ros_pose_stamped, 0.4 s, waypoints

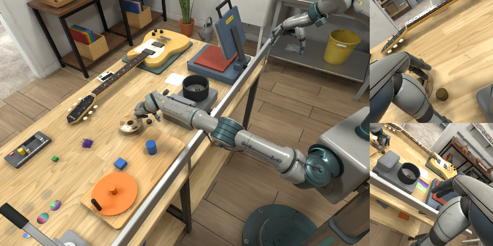R 433 0 1280, 0 0 -100, 94 33 0, 93, tips 15 -10 122, 24 103 119, 6 105 123, -8 32 79, -18 32 70. L 735 485 920, 9 -17 -98, -87 -49 1, 93, tips 15 10 122, 23 -104 119, 5 -91 124, -9 -31 78, -18 -33 70. Camera -66 728 1782, 58 -32 -75, -53 -85 -4
right_pose: {position: {x: 0.4327, y: -0.0004, z: 1.2800}, orientation: {x: -0.580, y: -0.815, z: 0.000, w: 0.001}}
right_gripper: {position: 0.0931}
right_thumb: {thumb_x: 0.0150, thumb_y: -0.0099, thumb_z: 0.1220}
right_index: {index_x: 0.0239, index_y: 0.1032, index_z: 0.1191}
right_middle: {middle_x: 0.0059, middle_y: 0.1049, middle_z: 0.1229}
right_ring: {ring_x: -0.0085, ring_y: 0.0315, ring_z: 0.0786}
right_little: {little_x: -0.0184, little_y: 0.0325, little_z: 0.0705}
left_pose: {position: {x: 0.7350, y: 0.4851, z: 0.9195}, orientation: {x: 0.860, y: -0.501, z: 0.082, w: 0.051}}
left_gripper: {position: 0.0927}
left_thumb: {thumb_x: 0.0147, thumb_y: 0.0102, thumb_z: 0.1222}
left_index: {index_x: 0.0233, index_y: -0.1036, index_z: 0.1191}
left_middle: {middle_x: 0.0049, middle_y: -0.0915, middle_z: 0.1244}
left_ring: {ring_x: -0.0085, ring_y: -0.0314, ring_z: 0.0782}
left_little: {little_x: -0.0183, little_y: -0.0326, little_z: 0.0702}

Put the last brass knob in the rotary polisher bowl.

right_thumb: {thumb_x: 0.0148, thumb_y: -0.0097, thumb_z: 0.1220}
right_index: {index_x: 0.0239, index_y: 0.1033, index_z: 0.1191}
right_middle: {middle_x: 0.0054, middle_y: 0.1049, middle_z: 0.1229}
right_ring: {ring_x: -0.0086, ring_y: 0.0313, ring_z: 0.0786}
right_little: {little_x: -0.0180, little_y: 0.0325, little_z: 0.0705}
left_pose: {position: {x: 0.7357, y: 0.4851, z: 0.9190}, orientation: {x: 0.855, y: -0.510, z: 0.079, w: 0.048}}
left_gripper: {position: 0.0905}
left_thumb: {thumb_x: 0.0148, thumb_y: 0.0055, thumb_z: 0.1222}
left_index: {index_x: 0.0239, index_y: -0.1000, index_z: 0.1206}
left_middle: {middle_x: 0.0064, middle_y: -0.0980, middle_z: 0.1230}
left_ring: {ring_x: -0.0085, ring_y: -0.0313, ring_z: 0.0776}
left_little: {little_x: -0.0180, little_y: -0.0329, little_z: 0.0706}
